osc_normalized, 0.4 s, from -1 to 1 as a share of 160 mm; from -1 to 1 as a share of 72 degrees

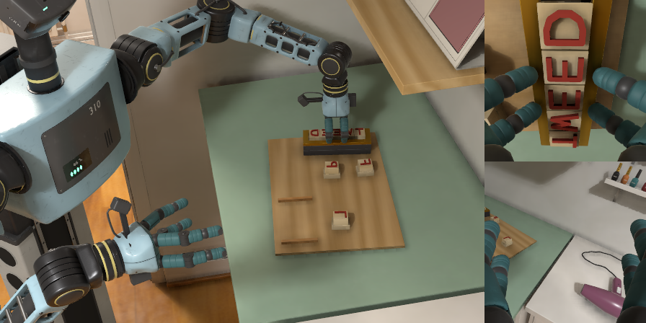R 465 -137 361, 53 85 -7, 83 -49 28, 112, tips 19 -66 131, 19 66 131, -19 66 131, -19 -66 131. L 389 565 45, 2 -1 -100, -44 90 -1, 42, tips 19 29 114, 19 -29 115, -19 -29 115, -19 29 115. Base. Camera 996 -806 1141, -43 66 -61, 87 49 -8

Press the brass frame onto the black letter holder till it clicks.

[0.003, 0.005, -0.001, 0.000, 0.000, 0.000, -1.00, 0.000, 0.000, 0.000, 0.000, 0.000, 0.000, 0.000, 0.000, 0.000, 0.000, 0.000, 0.000, 0.007, 0.007, 0.020, 0.000, 0.000, 0.000, 0.52, 0.000, 0.000, 0.000, 0.000, 0.001, -0.007, 0.000, 0.008, -0.001, 0.000, 0.000, 0.000, 0.000, 0.000, 0.000]
